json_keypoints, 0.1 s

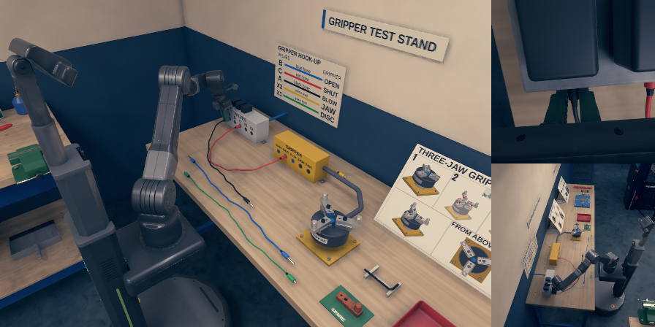R 627 420 913, 19 -1 -98, -1 -100 0, 13. Base. Camera -210 -912 1764, 47 66 -59, 81 -59 -2
{"arm": {"points": [604.1, 420.7, 1031.2, 627.0, 436.3, 913.4, 626.8, 403.8, 913.5]}, "base": [0.0, 0.0, 0.000]}

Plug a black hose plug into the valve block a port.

{"arm": {"points": [612.7, 421.0, 1031.3, 636.8, 431.2, 913.7, 636.8, 411.2, 913.7]}, "base": [0.1, 0.0, 0.000]}
